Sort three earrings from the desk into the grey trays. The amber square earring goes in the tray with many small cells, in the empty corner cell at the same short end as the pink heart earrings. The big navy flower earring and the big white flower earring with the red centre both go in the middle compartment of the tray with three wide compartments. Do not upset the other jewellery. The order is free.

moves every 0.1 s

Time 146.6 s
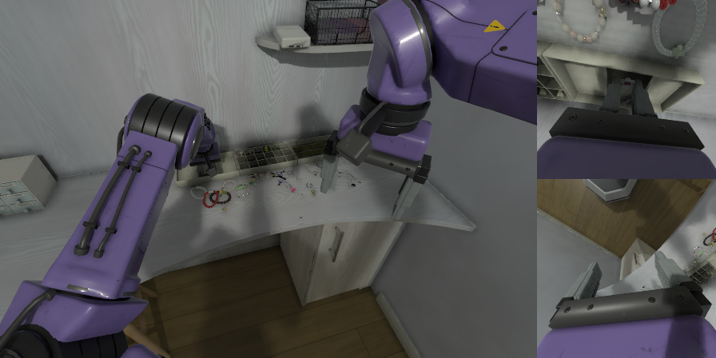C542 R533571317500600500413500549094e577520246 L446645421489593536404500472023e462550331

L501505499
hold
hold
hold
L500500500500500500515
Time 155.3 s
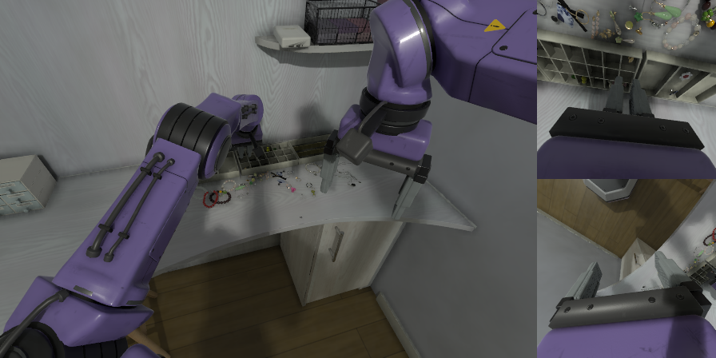C542 R533571317500600500413500549094e577520246 L478632427490593536404500472016e472553329

L502495494500500500540
L504489487500500500540
L508478475500500500540
L512470464500500500538
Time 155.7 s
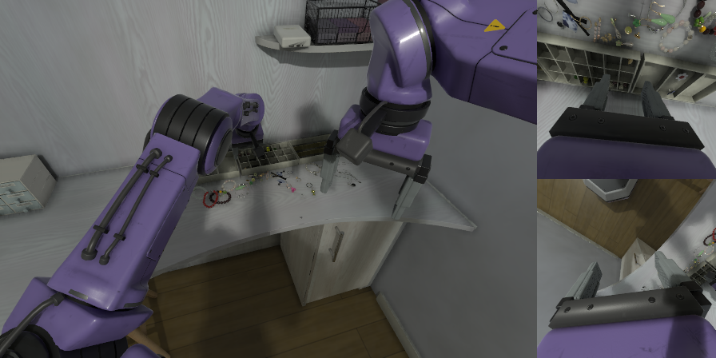C542 R533571317500600500413500549094e577520246 L480629423490593536404500472058e473547326

L514464457
L515463455
L512466459
L509471464
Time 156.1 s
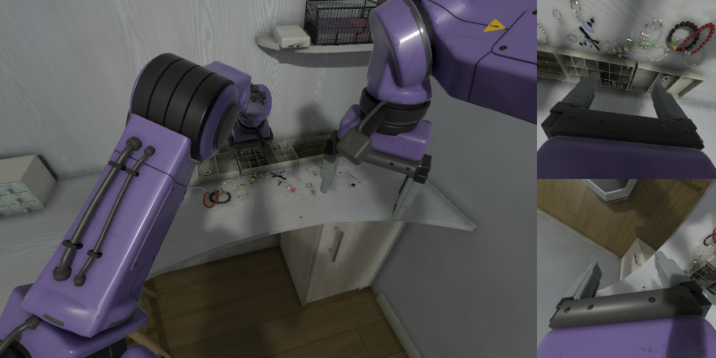C542 R533571317500600500413500549094e577520246 L484616408490592537404501472094e477531313

L505479474
L503486483
L502493491
L501497496
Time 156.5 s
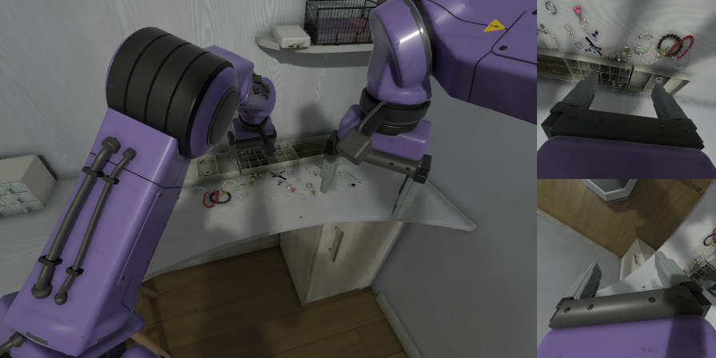C542 R533571317500600500413500549094e577520246 L486611401490593536404501472094e478525306

hold
hold
hold
hold
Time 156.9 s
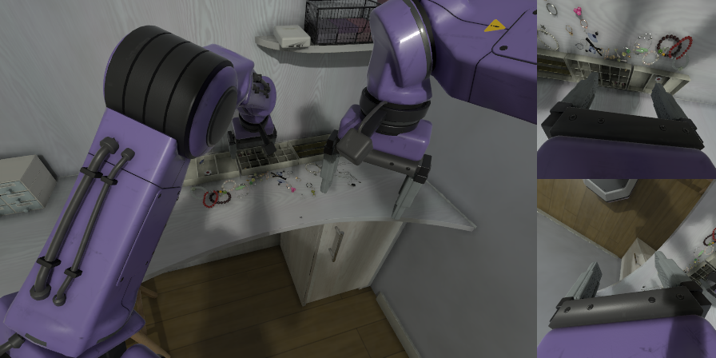C542 R533571317500600500413500549094e577520246 L486610401490593536404500472094e478525306

hold
hold
hold
hold
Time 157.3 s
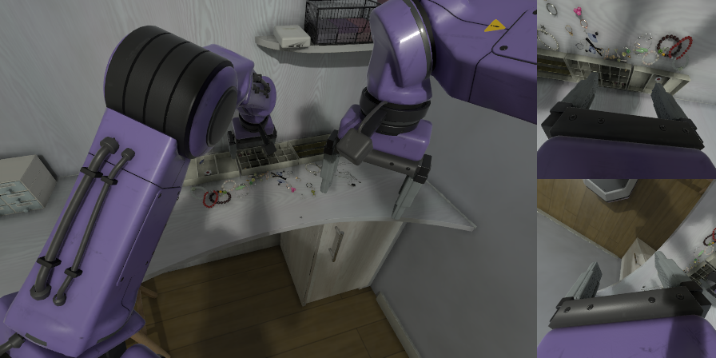C542 R533571317500600500413500549094e577520246 L486610401490593536404500472094e478525306

done
